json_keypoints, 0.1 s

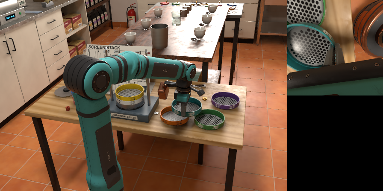R 562 13 89, 0 1 -100, -92 -40 0, 4. Base. Camera -422 -681 876, 62 61 -49, 67 -74 -6
{"arm": {"points": [562.5, 12.0, 209.2, 573.1, 18.2, 89.2, 551.2, 8.6, 89.2]}, "base": [0.0, 0.0, 0.000]}

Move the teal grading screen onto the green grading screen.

{"arm": {"points": [594.8, -55.2, 206.2, 604.2, -50.7, 86.3, 585.6, -58.8, 86.2]}, "base": [0.0, -0.1, 0.000]}
